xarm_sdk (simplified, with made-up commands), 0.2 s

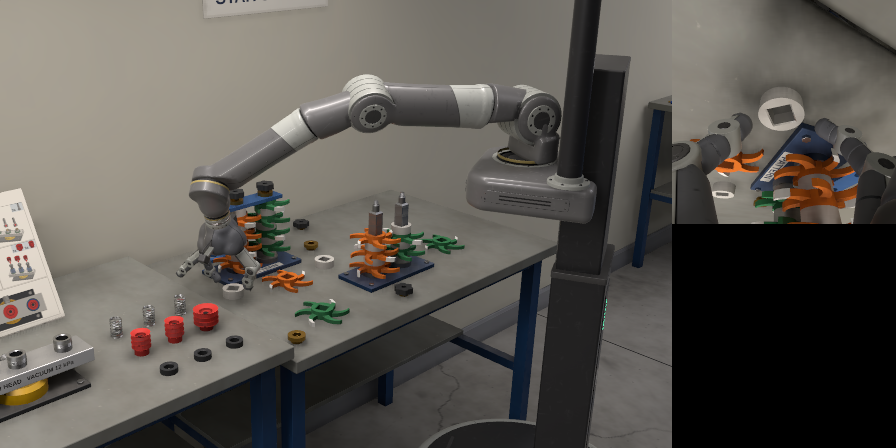R 697 276 46, 2 -31 -95, 100 -5 3, 65, tips 0 -45 176, 30 124 157, 0 43 178, -30 122 159. Base. Camera -224 1956 903, 34 -87 -35, -93 -36 1
arm.set_servo_cartesian([697.0, 276.5, 45.8, 178.1, 18.1, 86.7])
arm.set_gripper_position(363)
arm.move_thumb(0.0, -45.2, 175.9)
arm.move_index(30.3, 124.0, 157.4)
arm.move_middle(0.0, 43.2, 178.0)
arm.move_ring(-30.3, 122.4, 159.1)
base.move(0.0, 0.0, 0.0)

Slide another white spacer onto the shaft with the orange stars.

arm.set_servo_cartesian([697.1, 276.7, 29.6, 177.9, 18.0, 86.6])
arm.set_gripper_position(313)
arm.move_thumb(0.0, -40.2, 175.9)
arm.move_index(30.3, 123.6, 157.7)
arm.move_middle(0.0, 38.2, 178.0)
arm.move_ring(-30.3, 124.4, 157.1)
